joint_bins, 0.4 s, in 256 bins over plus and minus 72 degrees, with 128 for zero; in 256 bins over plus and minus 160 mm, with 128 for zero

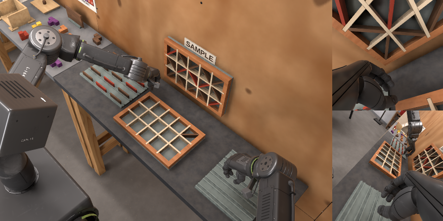R joints 96 65 -97 96 123 -65 -57, 500 -252 131, 0 0 -100, 17 99 0, 14, tips 13 26 104, 20 53 105, 5 53 105, -9 33 55, -17 33 50. L joints 103 37 -124 90 57 -58 89, 631 229 58, 3 3 -100, -94 -34 -4, 15, tips 13 -26 104, 20 -53 105, 5 -53 105, -8 -34 55, -18 -33 50. Torso joints 706. Base. Camera 41 -435 995, 45 45 -78, 71 -70 0

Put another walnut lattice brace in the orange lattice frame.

128 128 128 128 128 128 128 45 128 128 128 128 128 128 128 128 128 128 128 128 128 128 128 122 143 134 105 155 152 66 47 128 128 128 128 128 128 128 128 128 128 128 128 128 128 128 127 128 128 128
